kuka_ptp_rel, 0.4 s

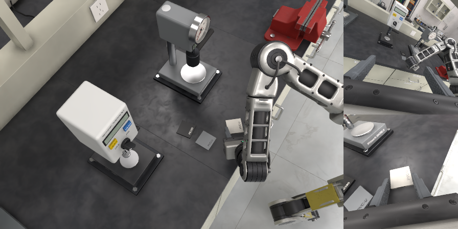R joints 122 35 -139 123 -91 107 170, 341 -338 16, -7 -82 -57, -100 9 0, 49. L joints 57 33 -3 138 -93 87 37, 346 90 273, 47 -84 -28, -79 -54 29, 110. Torso joints 283. Camera 553 46 953, -2 -46 -89, -98 19 -8

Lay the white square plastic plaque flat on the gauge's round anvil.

R: PTP_REL {A1 6.29, A2 1.26, A3 2.66, A4 0.05, A5 2.66, A6 3.67, A7 -6.09}
R: GRIP(38.5)
